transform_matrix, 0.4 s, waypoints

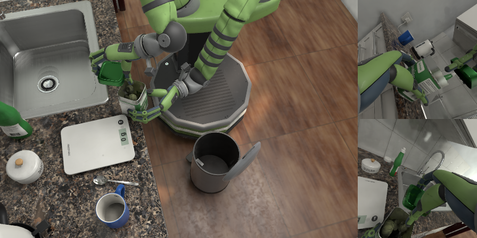R 457 -476 1078, -13 -28 -95, -40 -86 31, 86, tips 15 -10 146, 23 91 144, 6 91 144. L 481 -438 966, -27 -96 -1, -96 27 0, 80, tips 15 6 146, 23 -88 144, 6 -89 144. Camera 1052 -443 1837, -46 13 -88, 26 97 1
right matrix: 0.909 -0.395 -0.131 0.457 -0.416 -0.864 -0.284 -0.476 -0.001 0.313 -0.950 1.078; gripper: 0.086; thumb: 0.015 -0.010 0.146; index: 0.023 0.091 0.144; middle: 0.006 0.091 0.144
left matrix: -0.003 -0.963 -0.271 0.481 -0.008 0.271 -0.963 -0.438 1.000 0.000 -0.008 0.966; gripper: 0.080; thumb: 0.015 0.006 0.146; index: 0.023 -0.088 0.144; middle: 0.006 -0.089 0.144

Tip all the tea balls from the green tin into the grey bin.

right matrix: 0.984 -0.167 -0.054 0.456 -0.176 -0.935 -0.308 -0.470 0.001 0.313 -0.950 1.076; gripper: 0.070; thumb: 0.017 0.019 0.150; index: 0.021 0.067 0.141; middle: 0.006 0.078 0.141
left matrix: 0.029 -0.962 -0.271 0.524 -0.034 0.270 -0.962 -0.346 0.999 0.037 -0.025 0.929; gripper: 0.065; thumb: 0.017 -0.018 0.149; index: 0.022 -0.068 0.141; middle: 0.006 -0.076 0.142
